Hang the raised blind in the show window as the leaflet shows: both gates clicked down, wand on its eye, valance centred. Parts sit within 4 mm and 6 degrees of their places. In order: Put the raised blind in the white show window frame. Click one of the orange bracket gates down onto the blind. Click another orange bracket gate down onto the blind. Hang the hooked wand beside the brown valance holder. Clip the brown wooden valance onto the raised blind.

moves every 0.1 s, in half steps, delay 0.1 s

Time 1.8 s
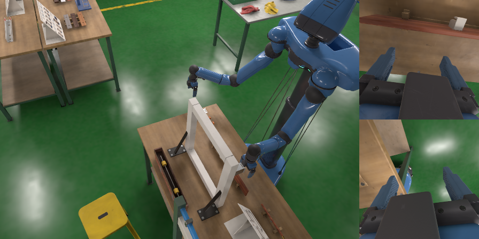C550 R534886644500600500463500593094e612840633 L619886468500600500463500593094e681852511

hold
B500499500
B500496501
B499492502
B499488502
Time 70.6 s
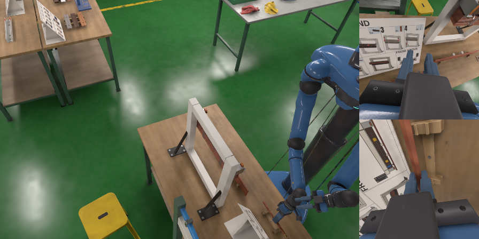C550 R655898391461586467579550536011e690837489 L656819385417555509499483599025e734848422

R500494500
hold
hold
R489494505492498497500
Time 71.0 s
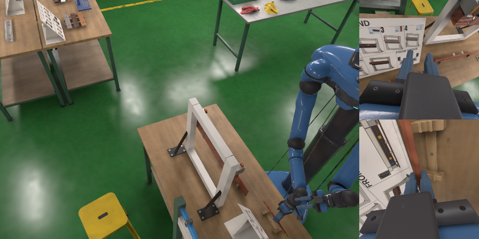C550 R655896391461586467579550536011e690837490 L656819385417555509499483599025e734848422

R477490509485498492500
R464486513477498489500
R455482518472498486500
R451480522468498485500
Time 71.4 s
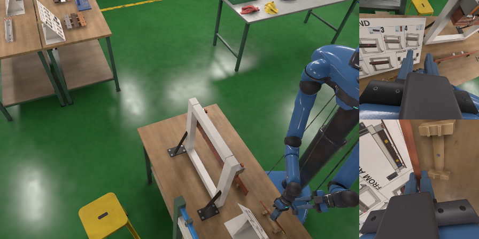C550 R649893393467583455582549531011e687841496 L656819385417555509499483599025e734848422

R449476521468498485500
R450474523468498485500
R450472525466498485500
R450472527466496485500
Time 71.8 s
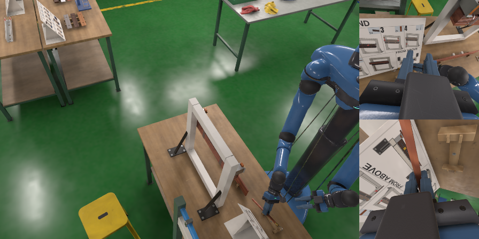C550 R639889398476574438586546522011e683847509 L656819386417555509499483599025e734848422

R450470529466496485500
R451468534468498485500
R453466536468498485500
R456466540465498487500
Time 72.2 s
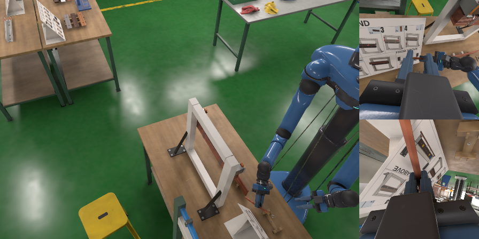C550 R627881406486556418591539511011e681850518 L656819385417555509499483599025e734848422

R457468547466500485500
R459472551466500483500
R462474555468500484500
R464476560468502484500
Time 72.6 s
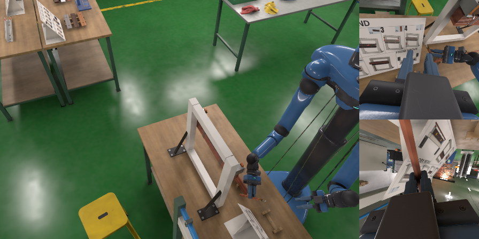C550 R618875415491537407595531504011e680852526 L656819385417555509499483599025e734848422

R465478562466502483500
R467480566466502483500
R466480568468502484500
R468484572468502482500
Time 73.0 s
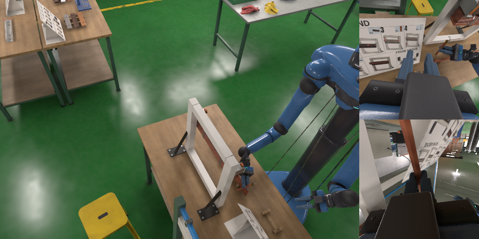C550 R609870431493511401598517495011e680853531 L656819385417555509499483599025e734848422

R470486571470502482500
R472488559474502484500
R472492545480502487500
R469494522487502492500
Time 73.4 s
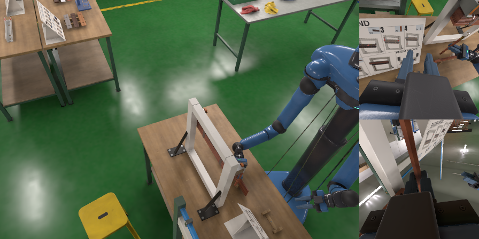C550 R602867445492490401600503491011e679853535 L656819386417555509499483599025e734848422

R467496504492500497500
R478498497
hold
hold
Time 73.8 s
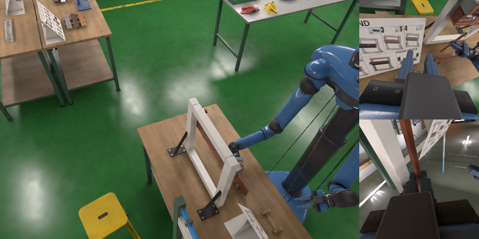C550 R597867447491485401600500491011e673851533 L656819385417555509499483599025e734848422

hold
hold
hold
R497502495
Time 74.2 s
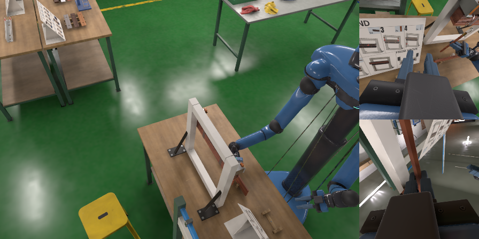C550 R597867447491486401600500491011e673851533 L656819386417555509499483599025e734848422

R491502491
R487502488502500500500
R485502490
R485502492
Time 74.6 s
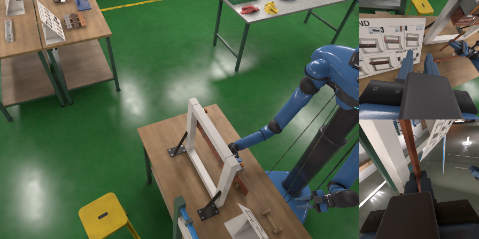C550 R595867445491486401600500491011e671850532 L656819385417555509499483599025e734848422

R483498492
R485502492
R489506494
R494510497
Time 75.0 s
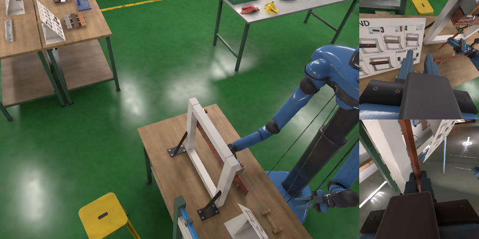C550 R591868443491486401600500491011e666849530 L656819385417555509499483599025e734848422

R500514500
hold
R500502500
hold
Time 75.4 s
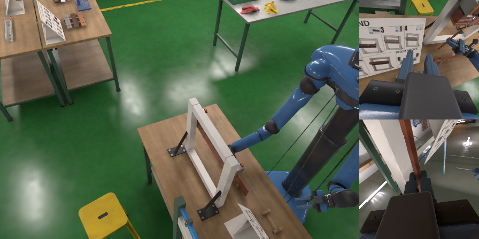C550 R591870443491487401600500491011e665848530 L656819385417555509499483599025e734848422

hold
R500500502
R499500504500500500517
hold
hold
